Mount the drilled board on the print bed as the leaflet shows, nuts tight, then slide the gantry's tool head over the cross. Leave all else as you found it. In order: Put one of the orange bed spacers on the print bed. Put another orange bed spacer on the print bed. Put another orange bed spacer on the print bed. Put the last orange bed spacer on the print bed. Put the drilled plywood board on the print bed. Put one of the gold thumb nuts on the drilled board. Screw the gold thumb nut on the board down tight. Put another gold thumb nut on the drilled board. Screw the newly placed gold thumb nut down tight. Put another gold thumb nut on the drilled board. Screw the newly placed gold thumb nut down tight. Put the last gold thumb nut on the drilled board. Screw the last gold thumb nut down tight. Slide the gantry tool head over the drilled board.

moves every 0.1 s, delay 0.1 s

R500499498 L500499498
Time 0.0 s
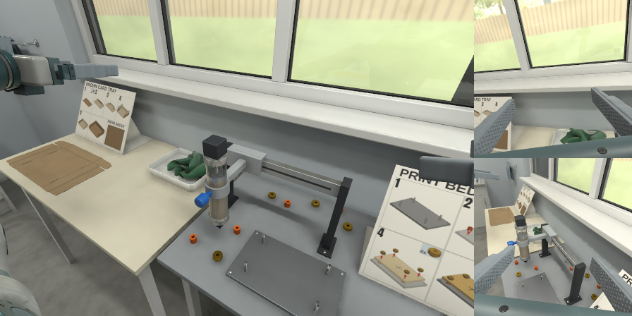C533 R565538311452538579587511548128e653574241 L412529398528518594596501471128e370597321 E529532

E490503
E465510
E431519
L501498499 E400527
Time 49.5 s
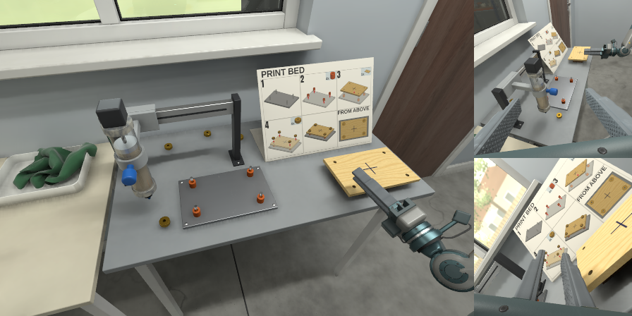C544 R582617356460496592541588522027e660556276 L405547297571544555562500421110e338587217 E486544

R554515484491507521500
R551521488492507521500
R546529493492507521500
R540534497492506520500
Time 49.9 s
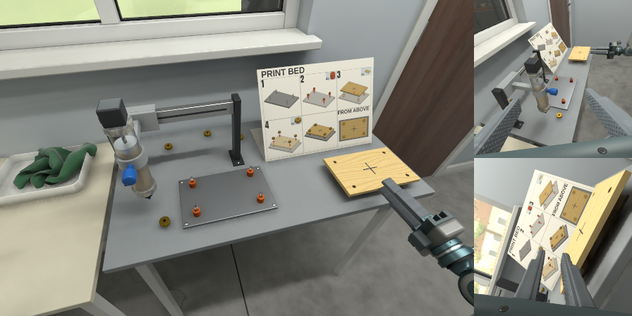C544 R600623351469497595519598509027e661551273 L405547297571544555562500421110e338587217 E486544

R529532506493505516500
R519526512495504512500
R509515512
R504507507498501503500
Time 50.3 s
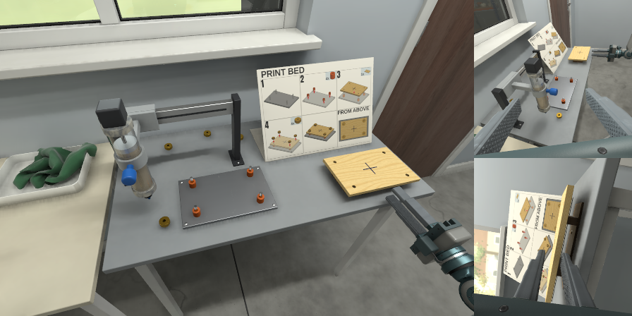C544 R609633353474499597501600501027e660556274 L405547297571544555562500421110e338587217 E486544

hold
hold
hold
hold
hold
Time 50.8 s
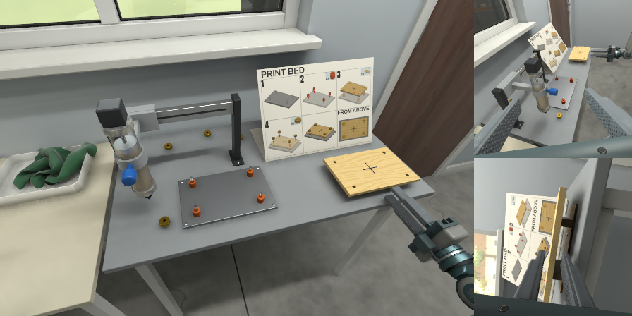C544 R610634354474500597500600500027e660557275 L405547297571544555562500421110e338587217 E486544

hold
R499499499
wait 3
R497499506
R495499513500501500500
R493499520
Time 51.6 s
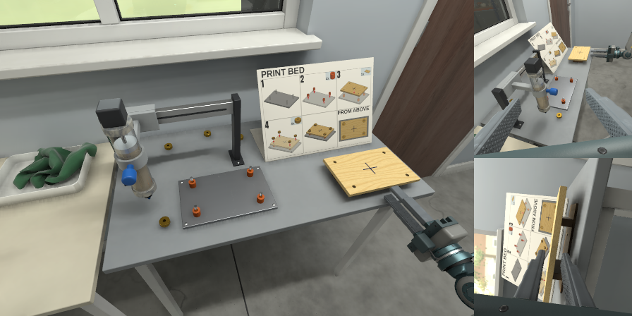C544 R609634355475500597500600500027e660557275 L405547297571544555562500421110e338587217 E486544

R494498522
R494499522
R495498520
R496499515
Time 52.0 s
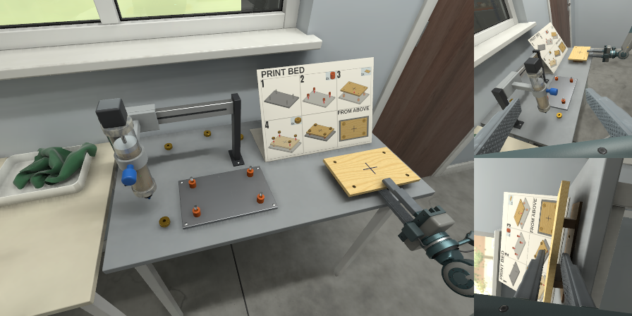C544 R607634363475500597500600500027e660560276 L405547297571544555562500421110e338587216 E486544

R498500509
R499500504
hold
hold
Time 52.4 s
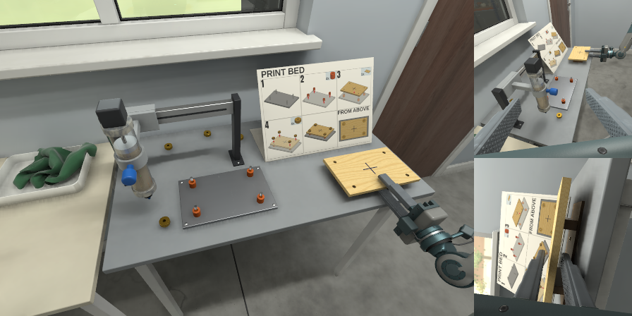C544 R606634366475500597500600500027e659561277 L405547297571544555562500421110e338587216 E486544

R500499499500500500473
hold
hold
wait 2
R500495499
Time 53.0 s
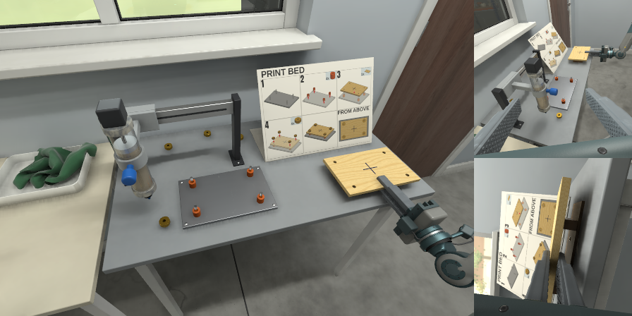C544 R606634366475500597500600500011e659561277 L405547297571544555562500421110e338587216 E486544

R500491499
R500485499
R500482500
R500485499
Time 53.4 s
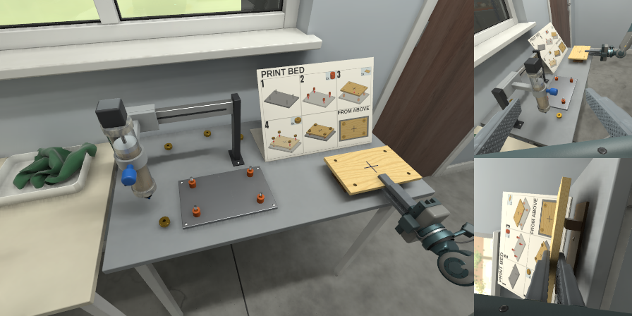C544 R606632366475501597500600499011e660559276 L405547297571544555562500421110e338587216 E486544

hold
R499496499
hold
hold
R500498499
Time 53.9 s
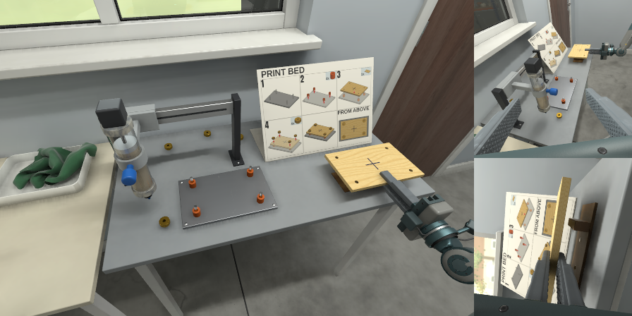C544 R606629366475501597500600499011e660556276 L405547297571544555562500421110e338587216 E486544

R496493498502500500500
R490486497503500500500
R477482495504500501500
R462484492506500501500
R448489490508500501500
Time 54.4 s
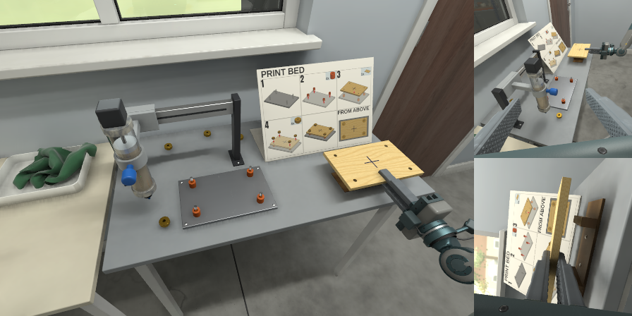C544 R604627365475499597500600501011e660556275 L405547297571544555562500421110e338587216 E486544

R441493489509500501500
R438495488509500501500e486551522
R436496487508500501500
R435495487508500501500
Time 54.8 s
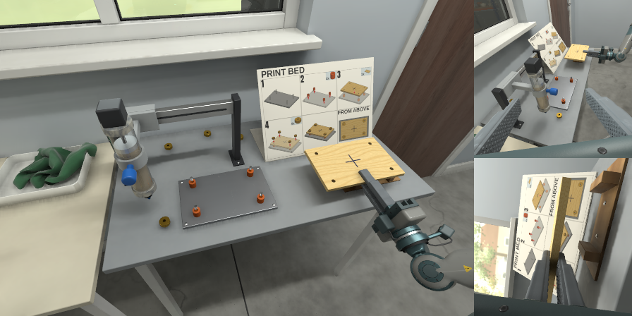C544 R587623363476491597499600509011e658569280 L405547297571544555562500421110e338587216 E486544

R435495488507500501500
R436495487506500502500
R436495488506500502500
R436494487505500503500e462558522
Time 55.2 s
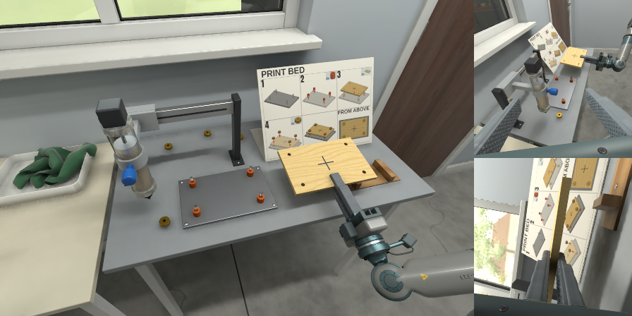C544 R563622358477482596498598518011e650588288 L405547297571544555562500421110e338587216 E486544

R436494488504499502500e458555522
R435494488503499502500e455553521
R436495488502499502500e452551518
R435496488500499502500e448550516
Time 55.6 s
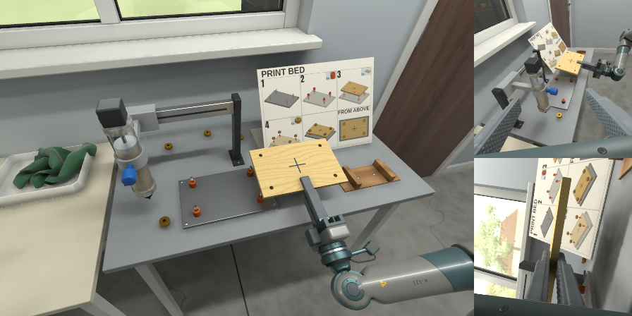C544 R541621354478478595496597522011e636608295 L405547297571544555562500421110e338587216 E486544

R436497489498499501500e445546515
R435499490496498500500e442543514
R436501490493498498500e440539514
R439503491490498498500e440534513
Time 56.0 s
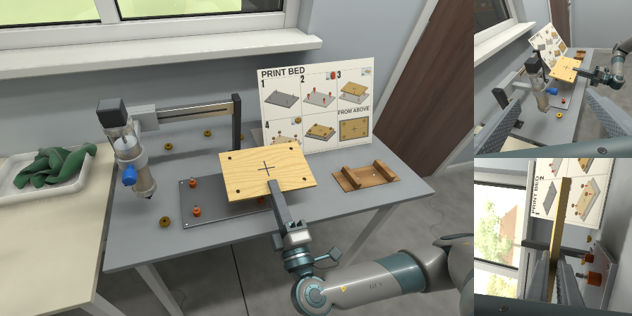C544 R519620351477479595495598520011e618624300 L405547297571544555562500421110e338587216 E486544

R445505491488498497500e443528511
R454508493489498497500e451521508
R465512495491498497500
R478512497494499498500
